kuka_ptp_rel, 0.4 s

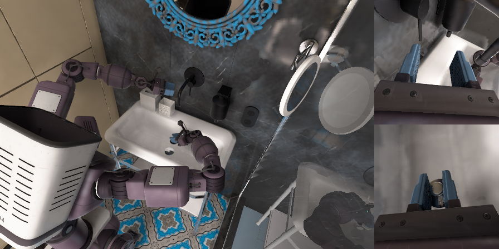R joints 108 93 -83 106 -23 47 -89, 699 -236 864, 0 85 -52, 100 0 -1, 21. L joints 156 48 -106 89 -24 -2 -37, 823 -149 1121, 43 -88 -20, -90 -44 0, 50. Torso joints 60. Camera -47 -605 1866, 64 25 -72, 43 -90 7

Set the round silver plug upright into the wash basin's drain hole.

R: PTP_REL {A1 -7.07, A2 -6.46, A3 1.45, A4 -4.58, A5 3.04, A6 4.47, A7 -11.94}
R: GRIP(0.0)
